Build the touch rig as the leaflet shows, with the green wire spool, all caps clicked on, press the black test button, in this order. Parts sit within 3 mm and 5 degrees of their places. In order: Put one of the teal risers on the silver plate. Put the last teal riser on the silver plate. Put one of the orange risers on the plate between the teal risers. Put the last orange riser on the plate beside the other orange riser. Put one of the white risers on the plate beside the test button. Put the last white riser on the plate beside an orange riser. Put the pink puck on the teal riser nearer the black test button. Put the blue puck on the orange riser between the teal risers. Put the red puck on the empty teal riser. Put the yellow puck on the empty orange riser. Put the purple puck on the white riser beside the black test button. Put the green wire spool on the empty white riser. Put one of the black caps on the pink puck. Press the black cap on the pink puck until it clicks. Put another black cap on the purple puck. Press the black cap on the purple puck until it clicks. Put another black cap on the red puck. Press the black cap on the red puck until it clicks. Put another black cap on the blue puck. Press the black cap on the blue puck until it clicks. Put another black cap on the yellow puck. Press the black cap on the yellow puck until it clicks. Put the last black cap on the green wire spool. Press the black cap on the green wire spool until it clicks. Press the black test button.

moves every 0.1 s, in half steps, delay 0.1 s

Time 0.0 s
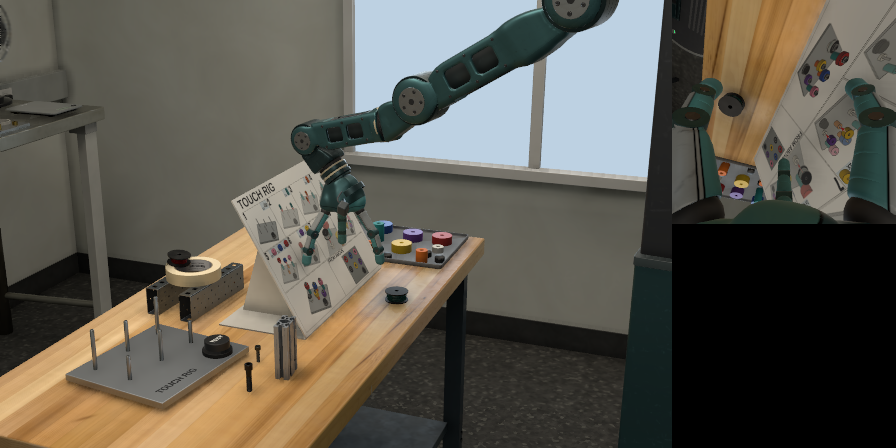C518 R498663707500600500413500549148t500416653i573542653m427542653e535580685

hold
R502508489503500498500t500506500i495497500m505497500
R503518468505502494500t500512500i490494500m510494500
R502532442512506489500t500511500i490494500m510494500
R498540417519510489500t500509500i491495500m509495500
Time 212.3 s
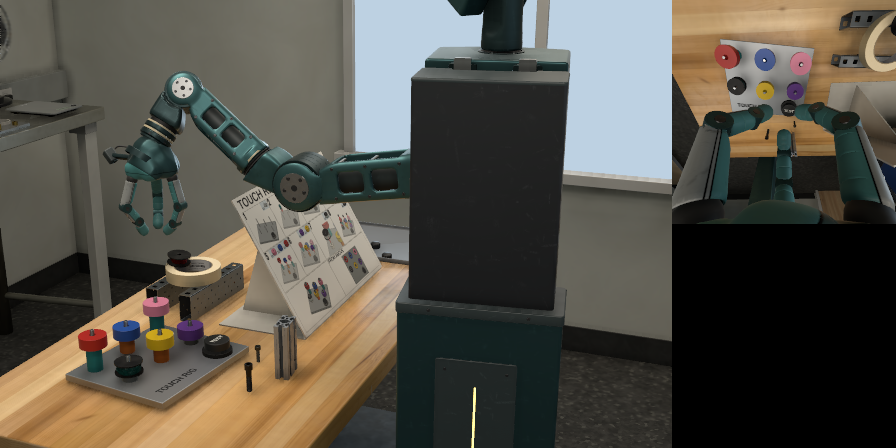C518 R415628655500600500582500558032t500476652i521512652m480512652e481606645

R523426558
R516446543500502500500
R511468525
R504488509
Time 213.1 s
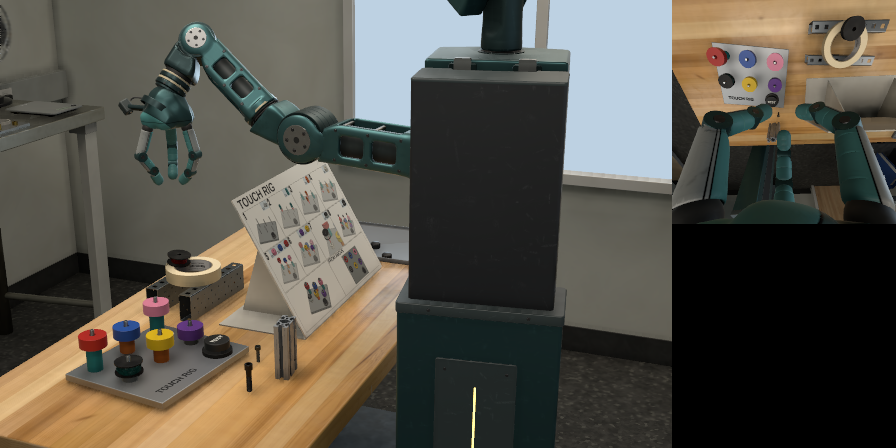C518 R420611668500600500582500557033t500475652i521512652m479512652e484590654

B511500491
B522500482
B533499472
R505502512 B543499463
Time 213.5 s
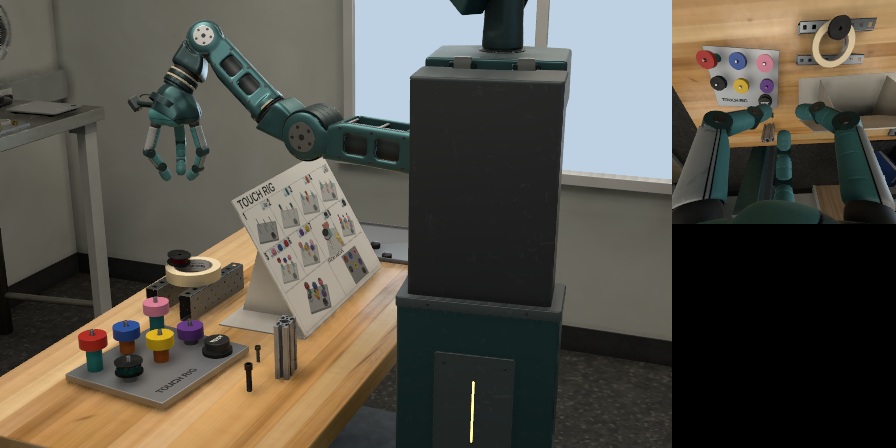C518 R424611678500600501584499554033t500475652i521512652m479512652e486590660

R505500512 B552498457
B559497452
R504498502 B563497448
B565497448
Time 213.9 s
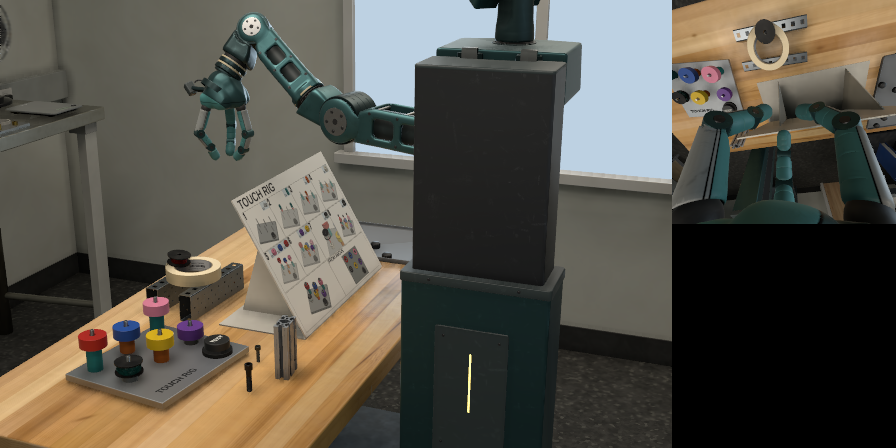C518 R444611719500600500591500542033t500475652i521512652m479512652e502590689

B566497448
B564497448
B559497452
B553498457
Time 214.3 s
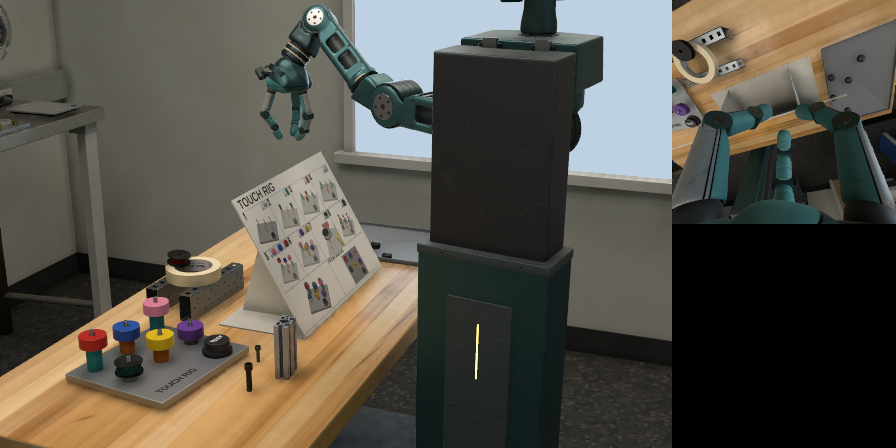C518 R475611762500600500596500527033t500475652i521512652m479512652e527590723

B545498464
B534499472
B524499481
R493498493 B512499491
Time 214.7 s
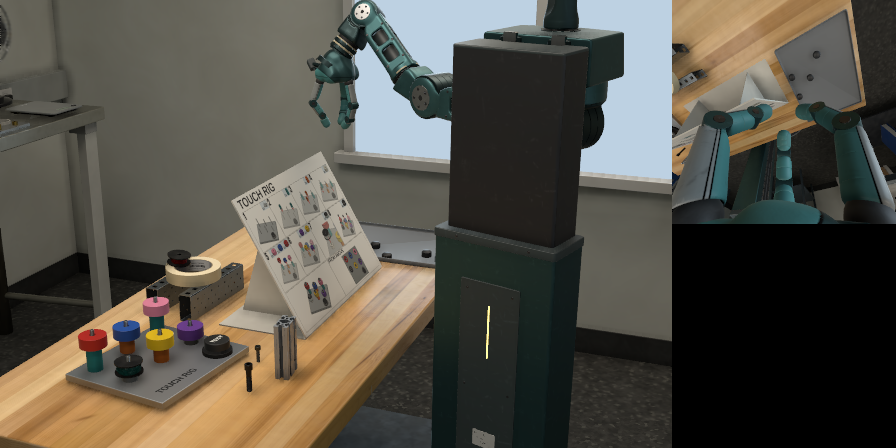C518 R498611786500600500599500517033t500475652i521512652m479512652e548590744

R493500493
hold
hold
hold
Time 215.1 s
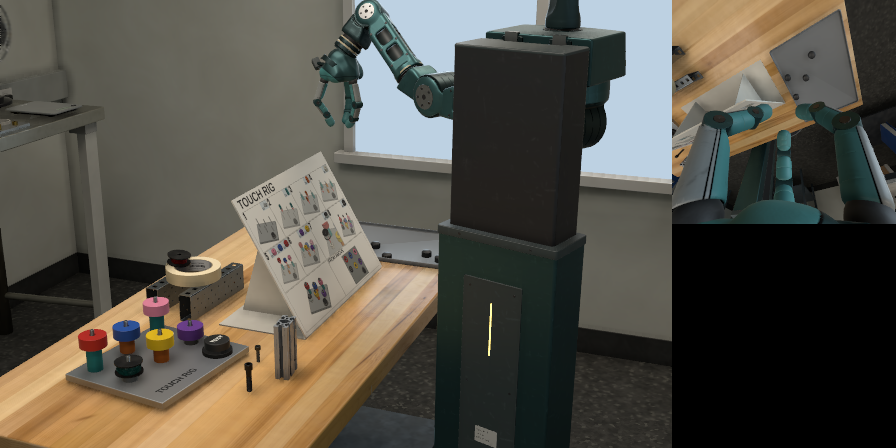C518 R499611787500600500599500516033t500475652i521512652m479512652e551590747

hold
hold
hold
hold
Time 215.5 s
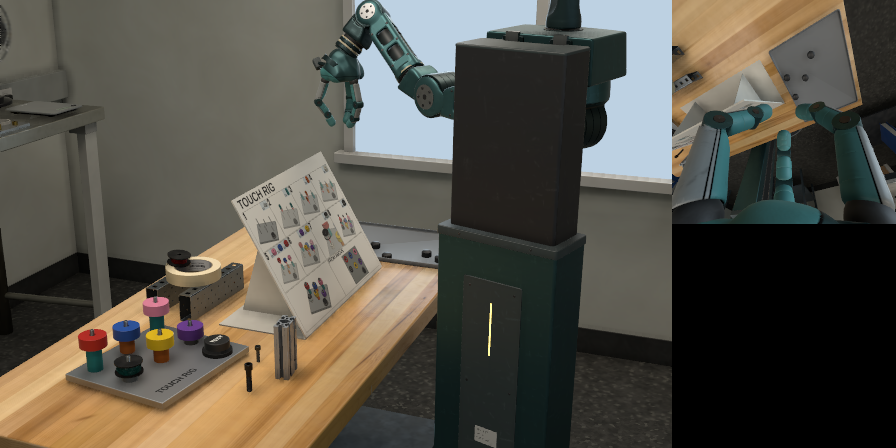C518 R500611788500600500599500516033t500475652i521512652m479512652e551590747

hold
R502502500 B500500500
R506518503
R508538505498504500500
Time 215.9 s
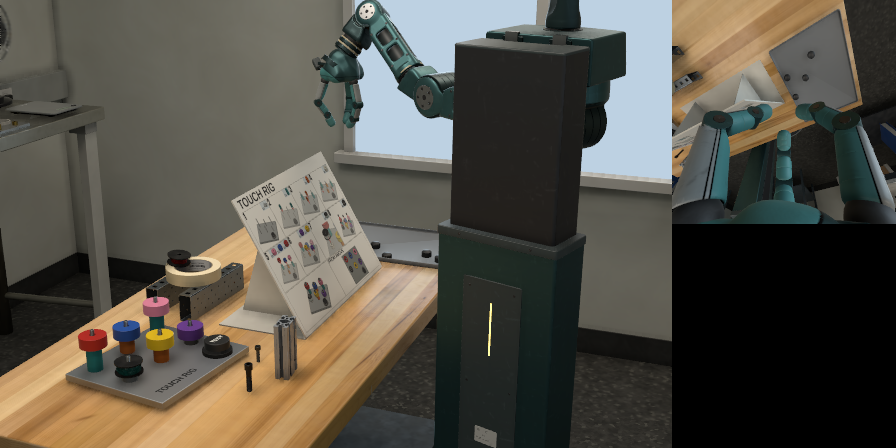C518 R500612788500600500599500516033t500475652i521512652m479512652e551590747

R511564507498508502500
R515584512498510502500
R515596510496508502500
R514598505494508501500
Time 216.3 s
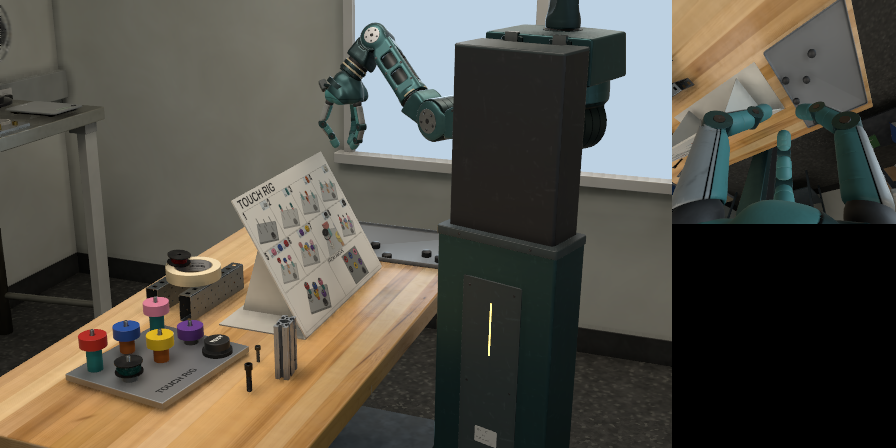C518 R502624789499600499599501511033t500475652i521512652m479512652e553603748

R512600501494506501500
R510600499496502502500
R510598497496498504500
R511598495496496504500
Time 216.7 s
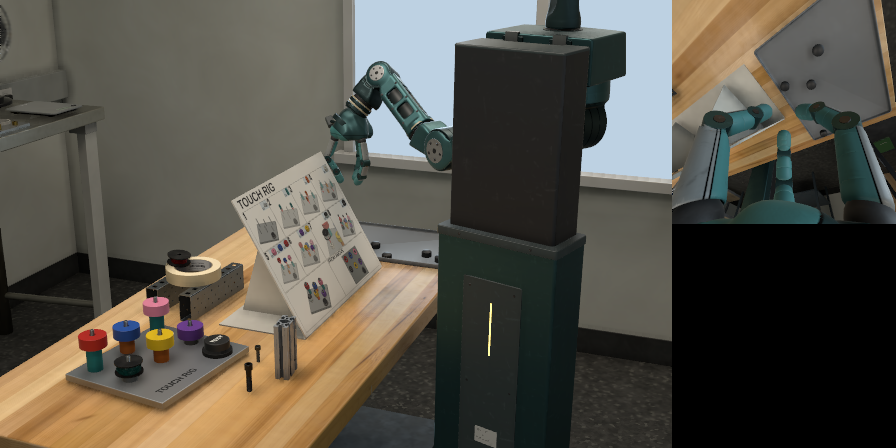C518 R504649790498600494600503508033t500475652i521512652m479512652e557619746

R509596493496496502500
R507590491496494502500
R505572492
R503548494
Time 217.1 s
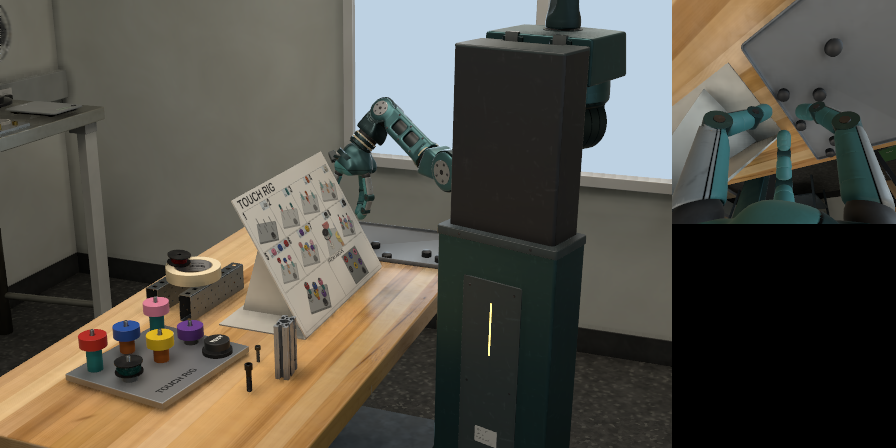C518 R506669788497600491599504511033t500475652i521512652m479512652e561630743

R500522498
hold
R500500500
hold
R500502498
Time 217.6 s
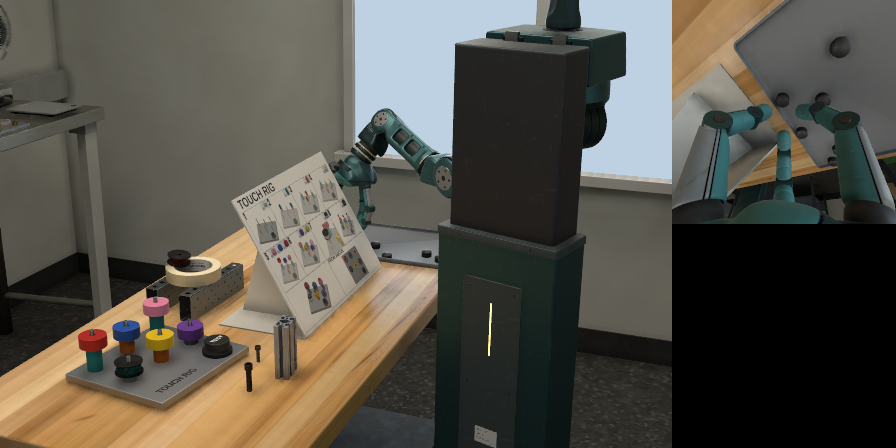C518 R506673788497600491599505511033t500475652i521512652m479512652e562633742

R499518492
R495538485500498500500
R497550488
R499550494
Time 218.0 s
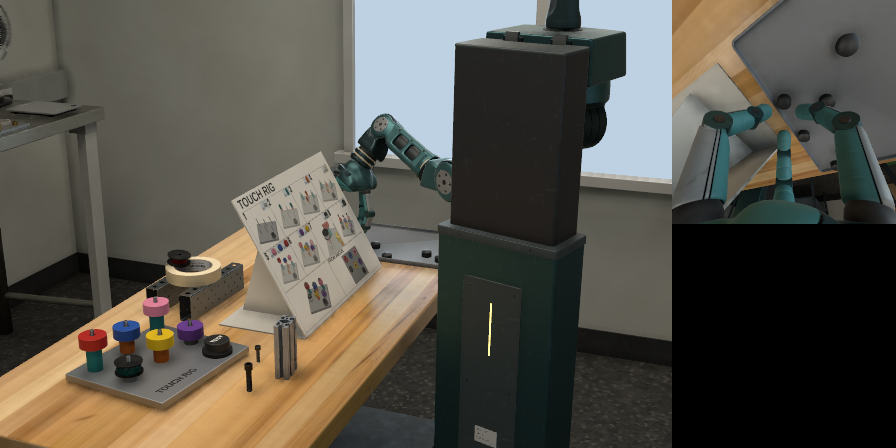C518 R506677786497600491599505512033t500475652i521512652m479512652e562635740

R500538500
R500528500t500502500i498499500m502499500
R500516500t500504500i496498500m504498500
R500506500m504498500
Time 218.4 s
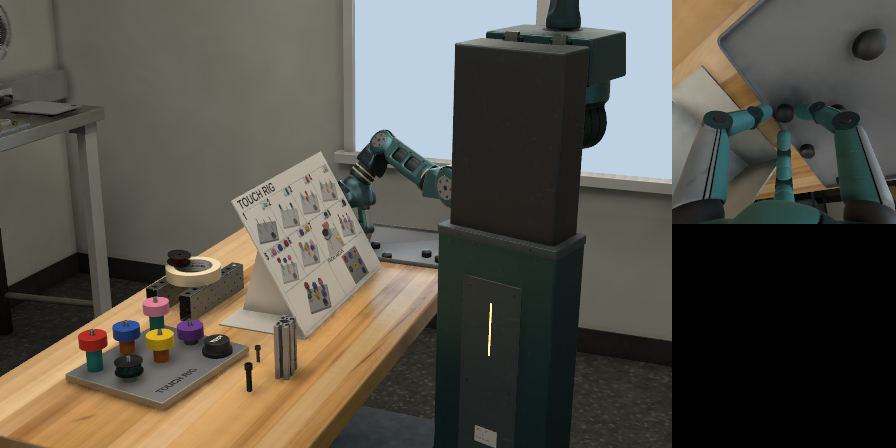C518 R506686785497599491599504512032t500475652i521512652m479512652e562637739

R503500506t500504500i496498500m504497500
R507500513t500504500i496498500m504497500
R510500523t500504500i496498500
R513500527t500503500
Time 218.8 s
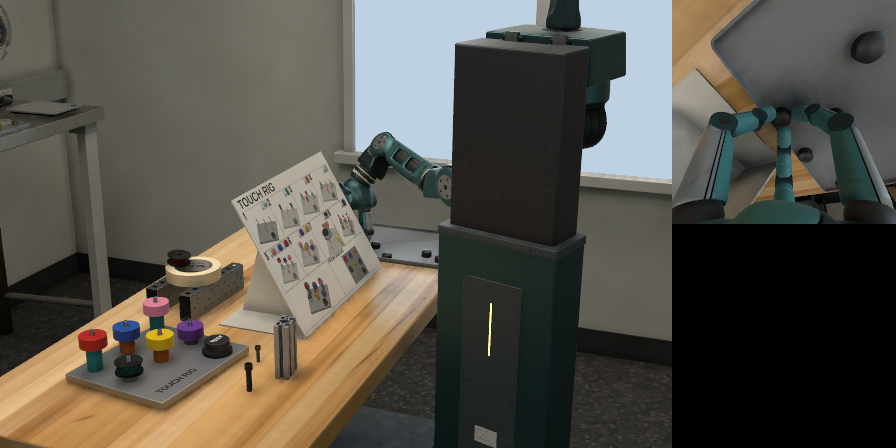C518 R506687787497600491599504512022t500480652i517510652m484509653e563636740

R508498519t500500501i501500500m499500500
R502500504t500495500i505503500m496502499
R498504498506500499500t500493500i508504500m494504499
R498506498513500495500t500505500i497498500m504498500
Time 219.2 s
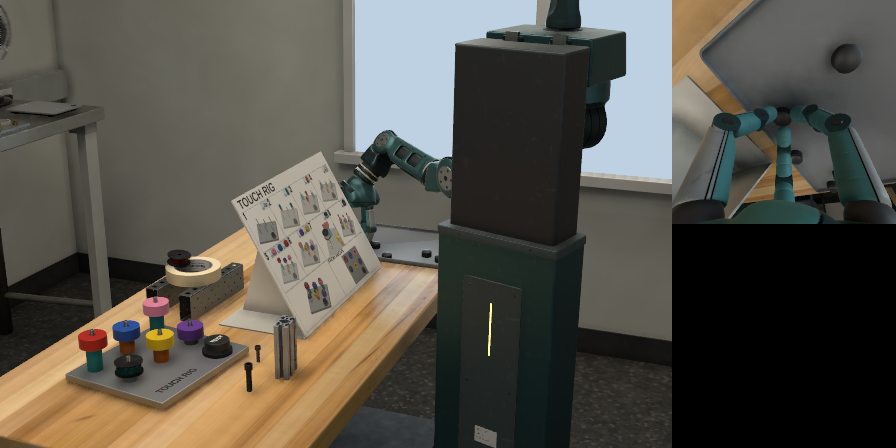C518 R508687790497599491599505512022t500480653i516509652m483510653e563633742

R500506498513500495500t500508500m507496500
R500504498511500495500t500507500i495497500m505497500
Rt500503497i496498497m505497496
Rt500508495i492495494m510494493
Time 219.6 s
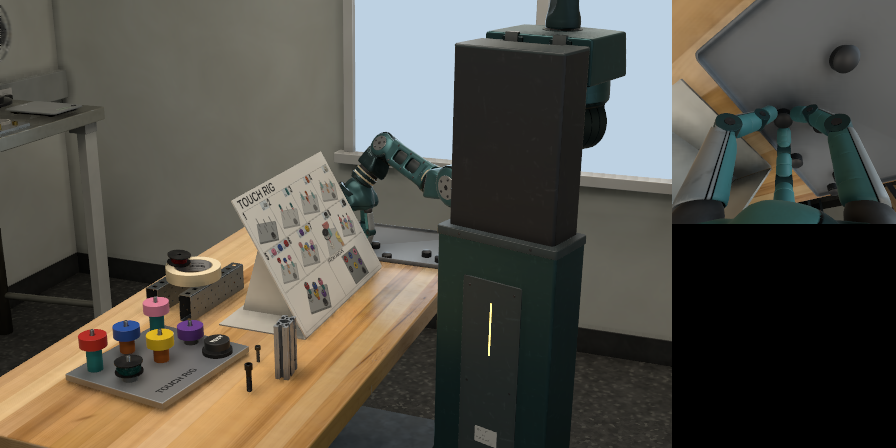C518 R508688790500600499599501512020t500482654i515509653m483510654e563637739

R500504500t500510494i489493493m513492492
R500502500t500506497i494497497m508495496
Rt500506497i494496497m509495496
Ri494497497m508495496
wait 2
R500482500
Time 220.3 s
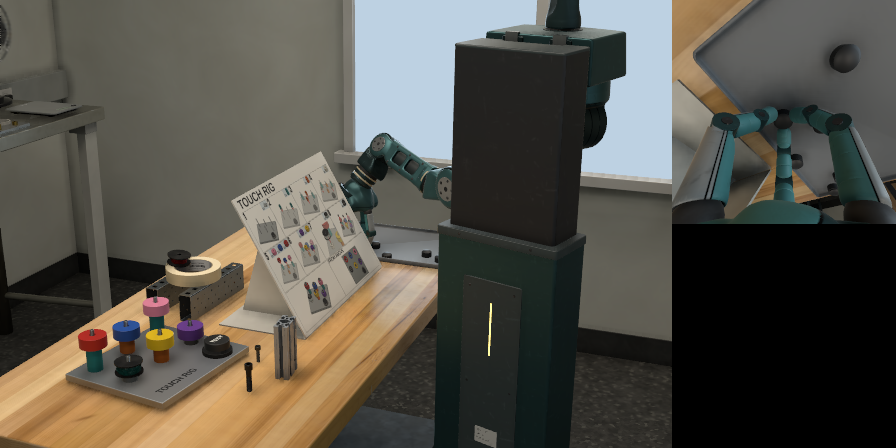C518 R508688790500600500599500512019t500482652i514508651m484510652e562638739

R500460502500502500500
R493432511502504500500
R488414517500508500500
R484404518500510502500
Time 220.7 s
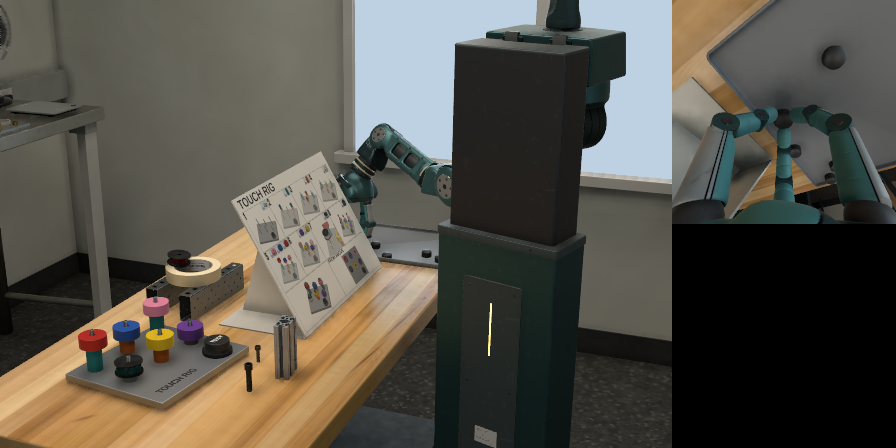C518 R507680791500600500599500511019t500482652i514508651m483510652e562635740

R482402520502512502500
R480400520504512502500
R480402518504510502500
R480404516504510504500
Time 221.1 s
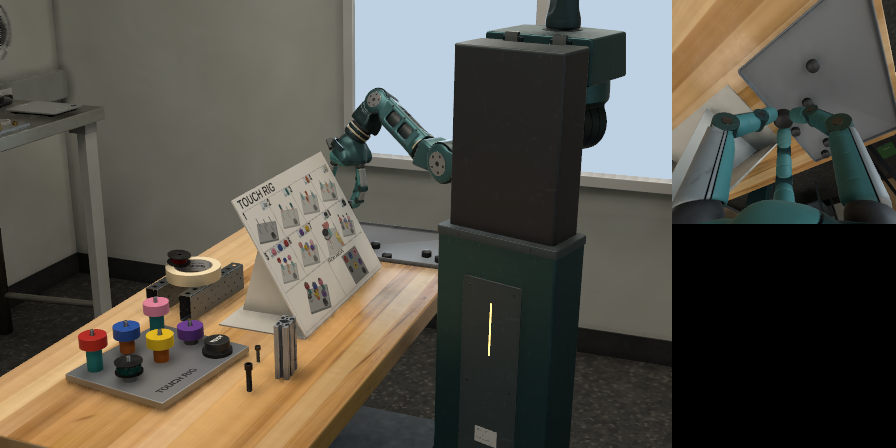C518 R504662795499600501600501503019t500482652i514508651m484510652e558624744

R478402518504510504500
R478402520506510505500
R480402520506510505500
R482406518506510505500
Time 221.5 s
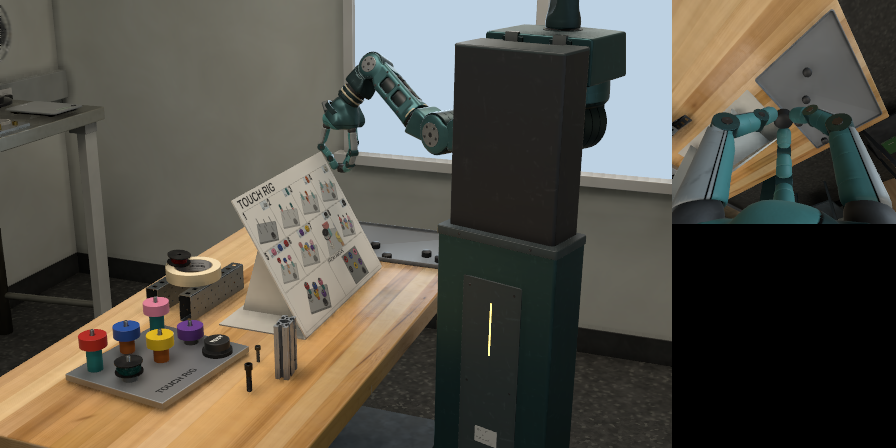C518 R499638800496600505600504495019t500482652i514508651m484510652e554608747

R484410515506508505500
R489428511504506504500
R493450507504504504500
R498476504m508494496
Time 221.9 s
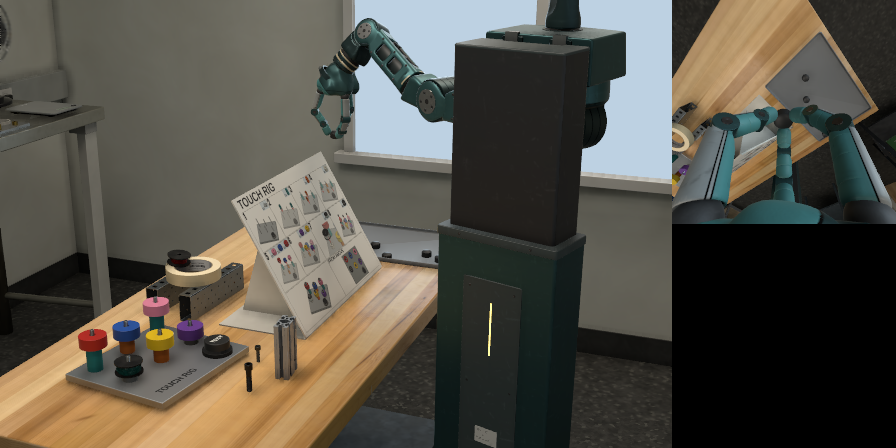C518 R495619803493599508599508489019t500482652i514508651m484510652e552591748

hold
Rm508494496
R500500500i495497498m508494496
Rm508494496
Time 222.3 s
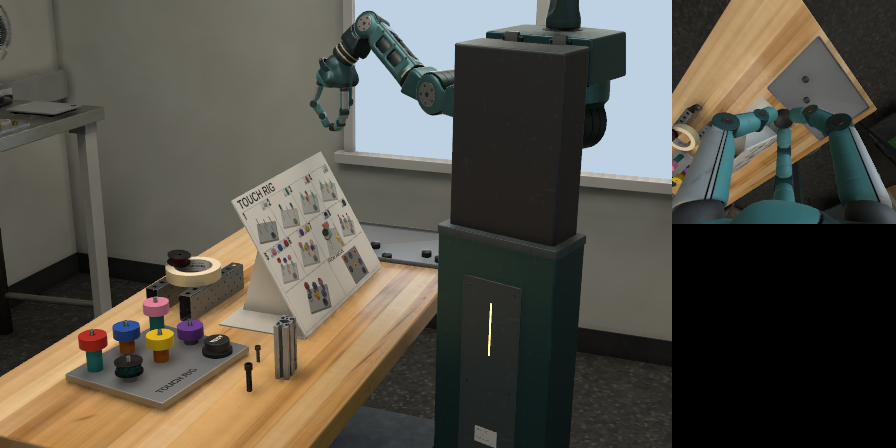C518 R495616804492599509599509488019t500482652i514508651m484509652e552589748

Rm508494496 B494500506
Ri494497497m508494496 B484500516
Rm508494496 B472499527
R491498491m508494496 B461499537
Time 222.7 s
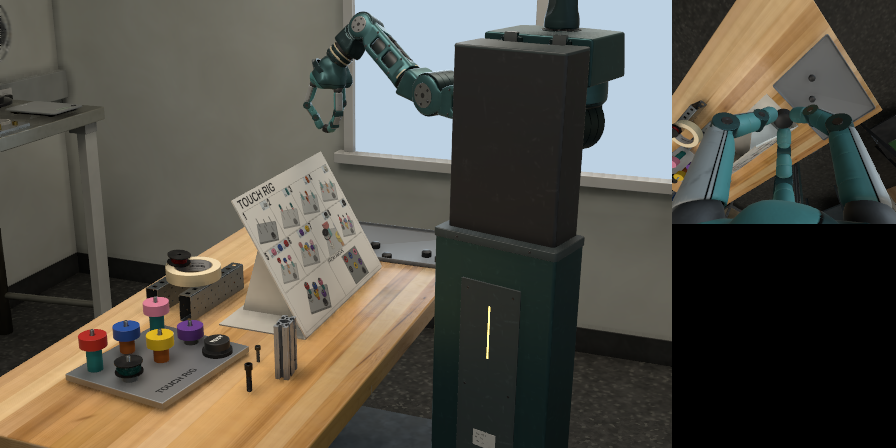C518 R488616798491599509599509491019t500482652i515508651m484509652e549589745

R492498489m508494496 B451498546
R495498493m508494496 B444497553
Rm508494496 B439497559
Rm508493496 B436497561
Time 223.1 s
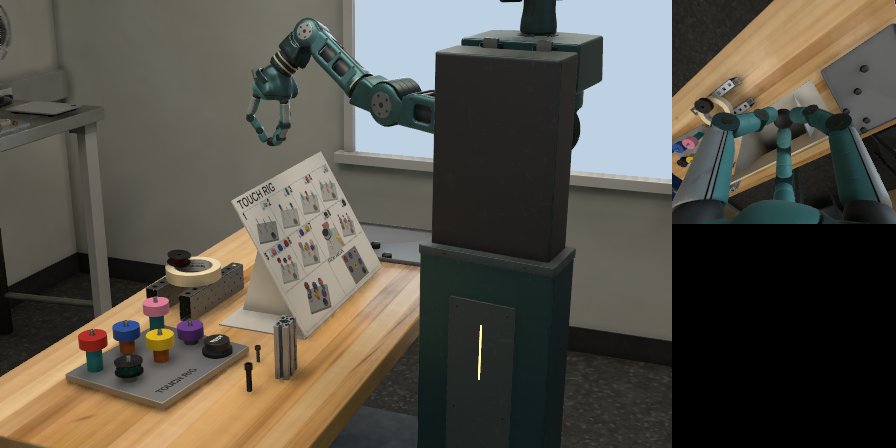C518 R456616763490599507599509506019t500482652i515508651m484509652e526589722

R501498496m508493496 B435496563
Rm508493496 B435496564
Rm508493495 B439497558
Rm508493495 B445497552
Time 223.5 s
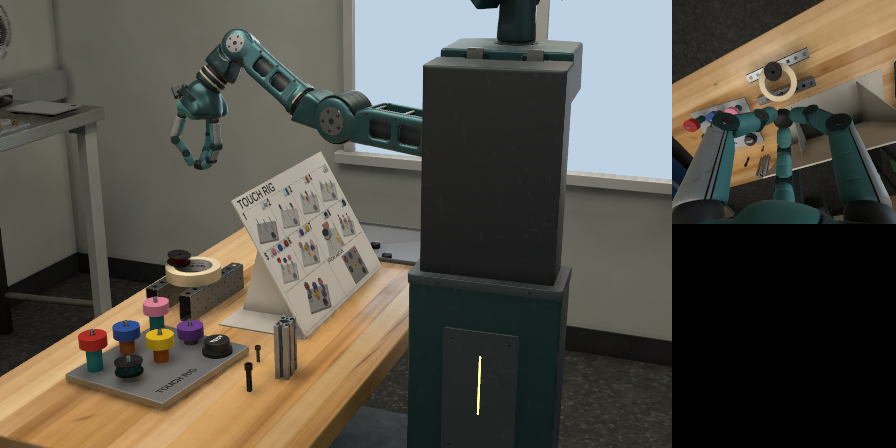C518 R423616711490599506596509525019t500482652i515508651m484509652e500589686

Rm508493495 B452498547
Rm508494496 B461498537
Rm508494496 B472499527
R503500507m508493496 B484499516
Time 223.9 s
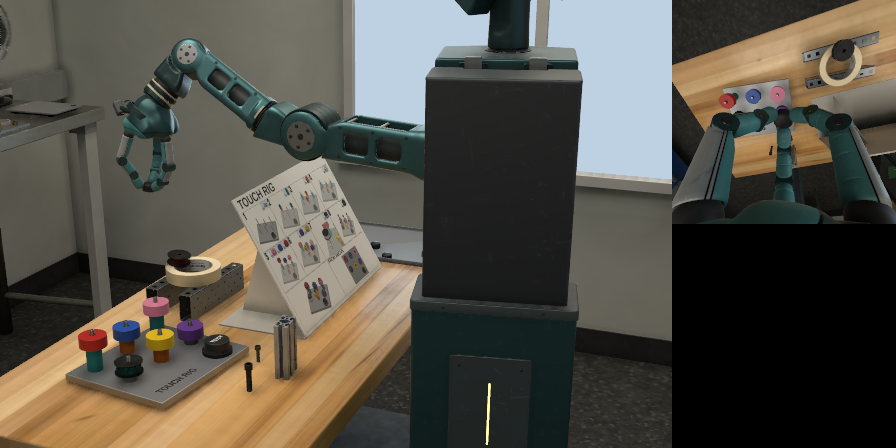C518 R407616673489599505592509538019t500482652i515508651m484509651e485589655

R505500511m508493496
Rm508493496
Rm508493496
Rm508493495
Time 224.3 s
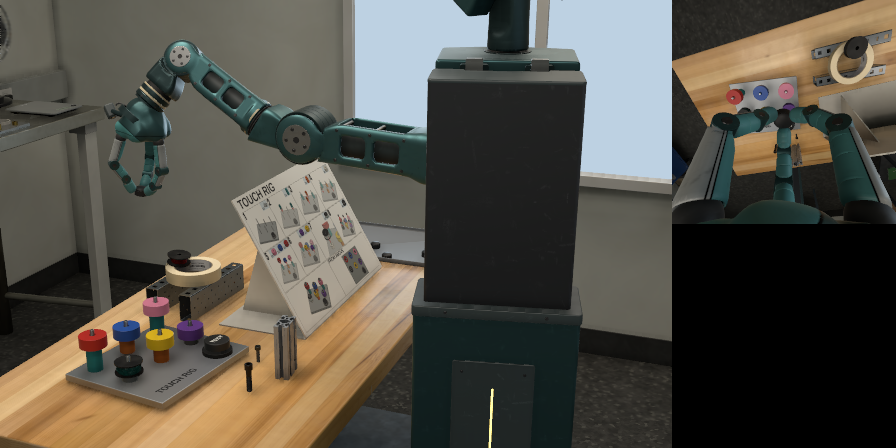C518 R406616670489599504592509539019t500482652i515508651m484509652e483589650

Rm508493495
Rm508493495
Rm508493496
Rm508493496
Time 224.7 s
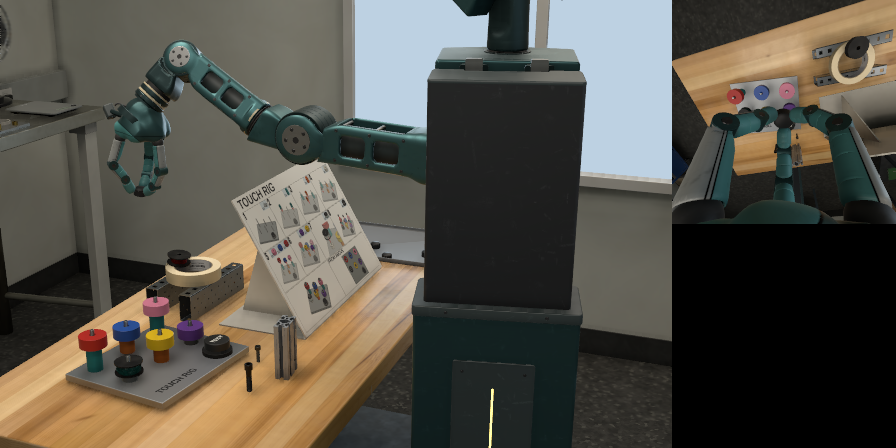C518 R406616669489599504592509539019t500482652i515508651m484509651e483589650

Rm508493496
Rm508493495
R500506497m508493495 B500500500
R501526498498504499500m508493495
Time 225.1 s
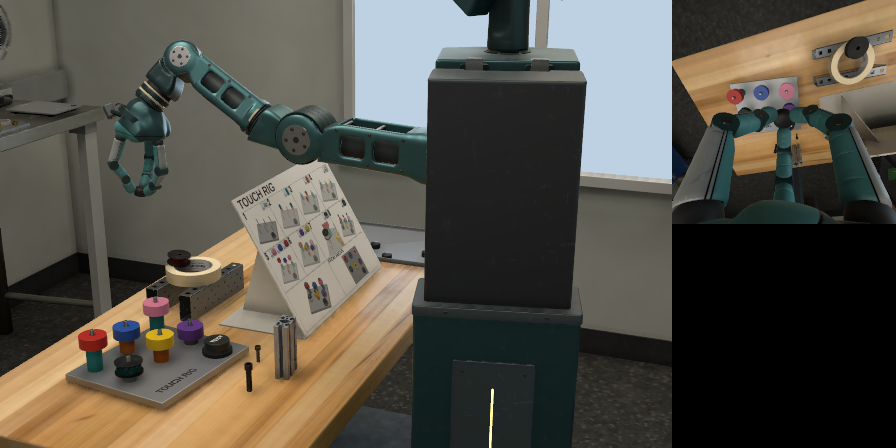C518 R406616669488599504592509539019t500482652i515508651m484509652e483589650

R503554500498508496500i495497498m508493496
R504584498497512493500m508493496
R506602495496516492500m508493496
R507612493496518492500m508493495
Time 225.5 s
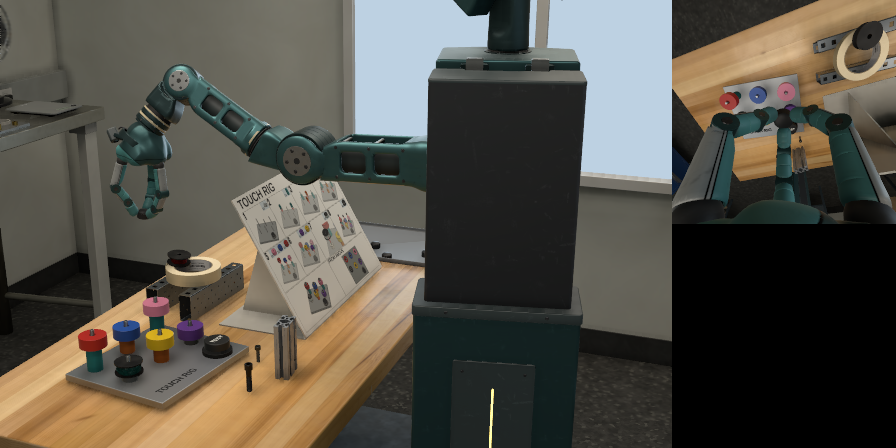C518 R406630669492600503594506532019t500482652i515509652m484509652e483598649

R507612493497518493500m508493495
R509610494497520493500m508493495
R509602494497518493500i494497497m507493495
R505578496499512494500m507493496
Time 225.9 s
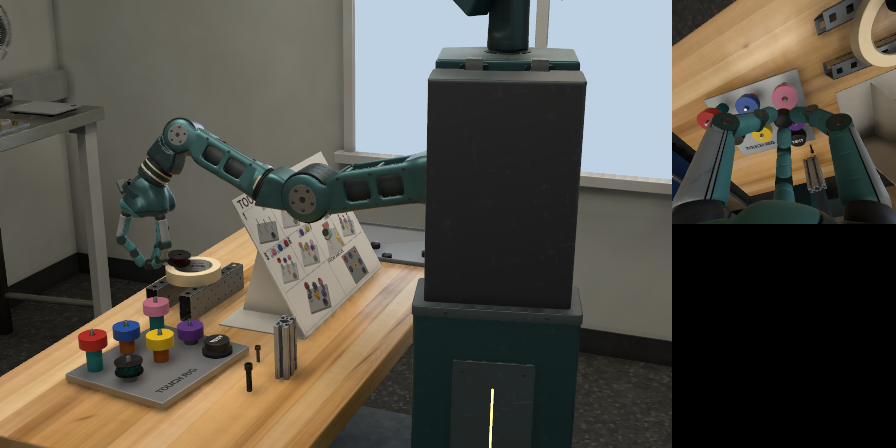C518 R408654667498600501598502518019t500482652i515509652m484509651e485614646

R503552500500506497500m507493496
R503524500m507493496
Rm508493496
R500498500m508493496
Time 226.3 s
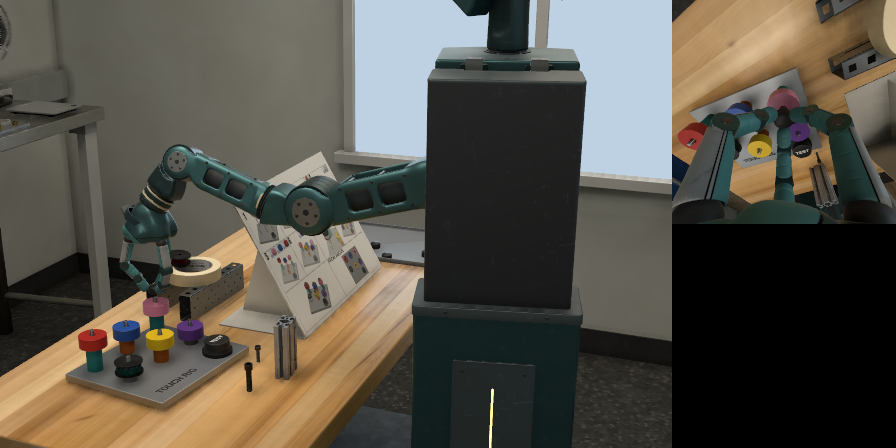C518 R409664667500600500599500514019t500482652i515509651m484509651e486619645

Rm508493496
Rm508493496
R500502500m508493496
R501506498m508493495
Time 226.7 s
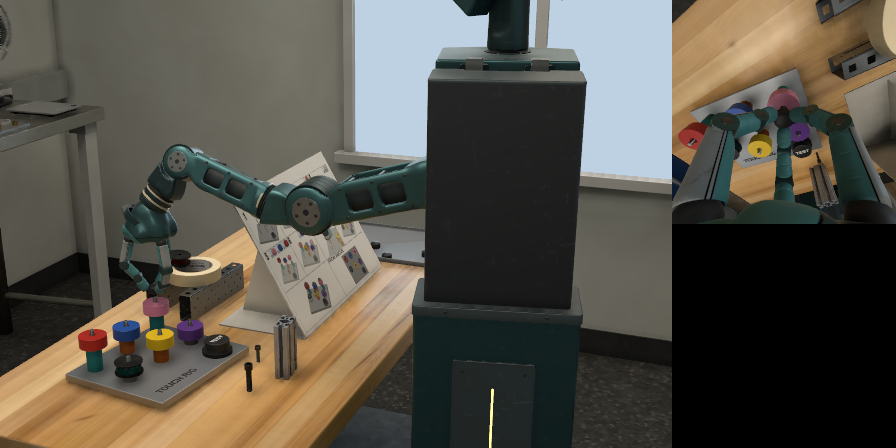C518 R409664667500600500599500514019t500482652i515509651m484509652e486619645

R500512497m508493495
R498514499m507493495
R500516500t500504498i496498498m505495497
R500516500t500501500i499500500m501499500
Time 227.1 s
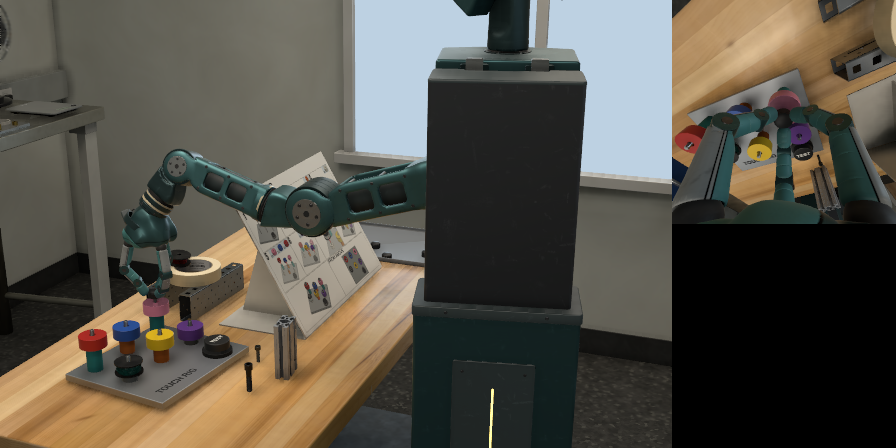C518 R409666667500600500599500514019t500482652i515509651m484509651e487620645

R500512500t500499500i501500500m499500500
Rt500499500i501501500m499501500
R501500498t500498500i502501500m498501500
R501494498
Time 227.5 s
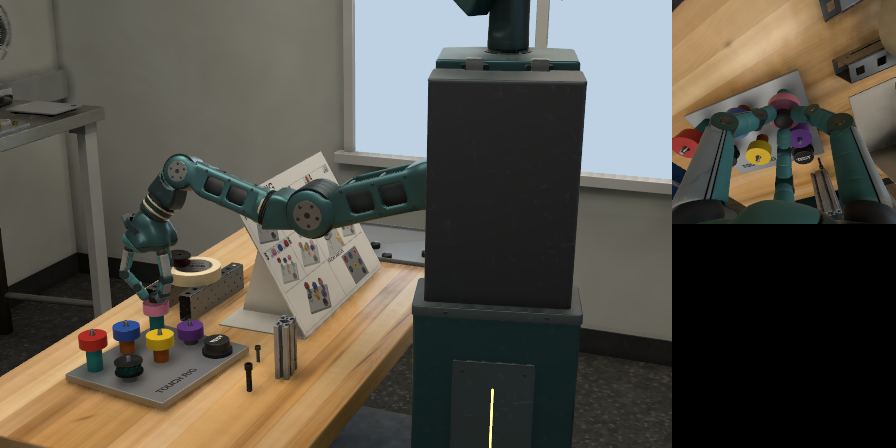C518 R409668667500600500599500514023t500480652i516509652m482510652e487621645

R500486500i501501501m502499501
R500482500m507496501
R500482500t500501500i499500500m503498500
R500488500t500506498i493496497m504497497
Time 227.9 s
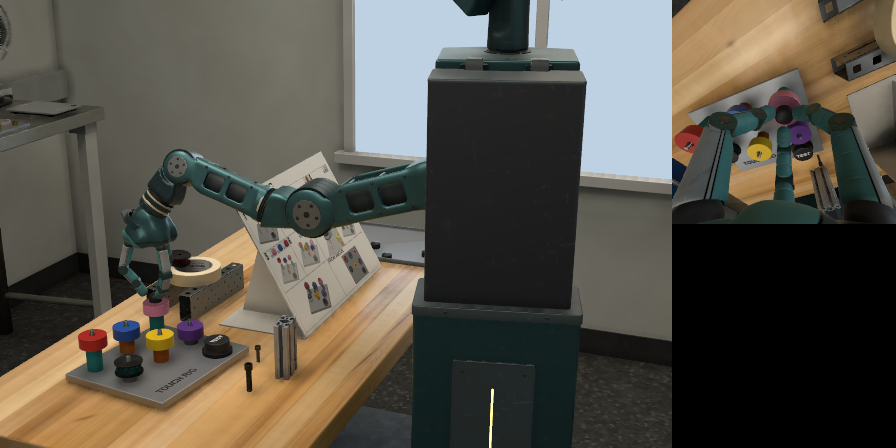C518 R409665666500600500599500515023t500479652i518510653m485509653e487620645

Rt500503500i497498500m503498500
Rt500503501i497498501
Rt500502501i498499501
R500502500t500504500i496498500m503498500
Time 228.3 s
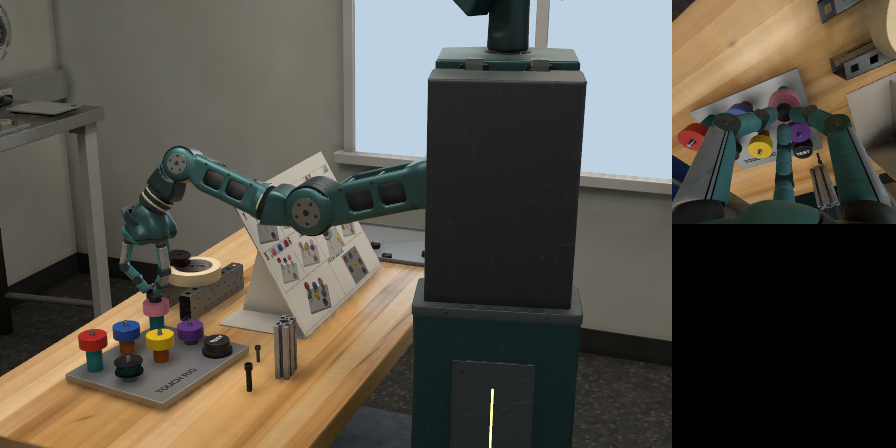C518 R409664667500600500599500515014t500483652i514508653m488507653e486620645

R500508500t500505500i496498500
R500512500t500501500i498499499m503499499
R501516498t500505498i493496496m508495496
R500520500
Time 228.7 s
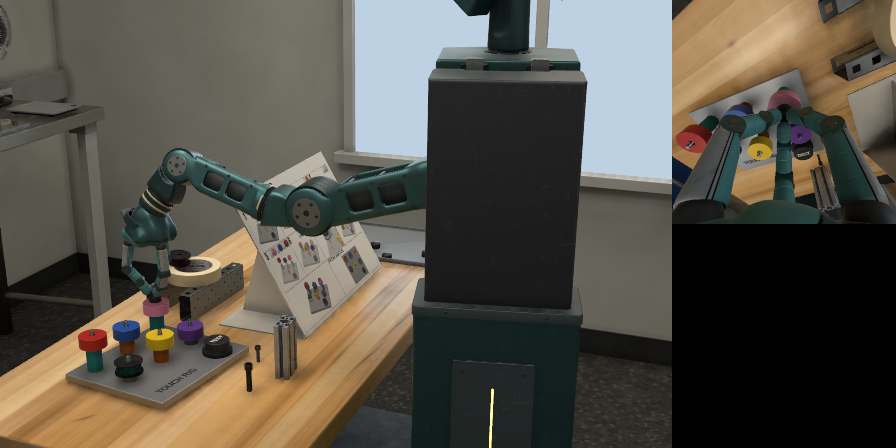C518 R409665666500600500599500514007t500487652i511506652m490506652e486620645

R500522500t500504498
R499522502
hold
hold
R499504502t500499500m507496497
